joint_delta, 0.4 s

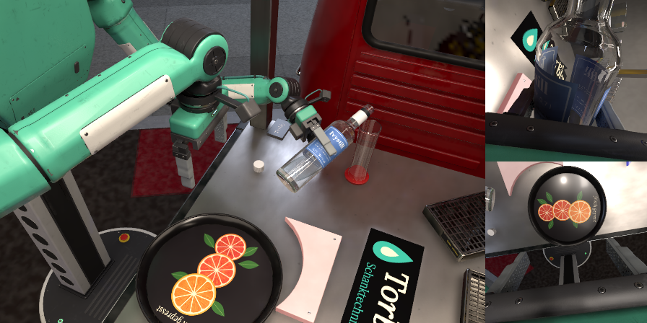R joints 99 30 -87 99 -81 96 -110, 571 -90 1332, 0 0 -100, 0 -100 0, 110. L joints 19 15 -4 93 50 -51 38, 734 227 1113, 78 -49 -39, 14 -47 87, 70. Torso joints 880. Camera 838 -519 1834, -29 63 -72, 91 41 -1

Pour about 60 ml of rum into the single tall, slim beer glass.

R500500500501500500501500 L511494525475566466539490
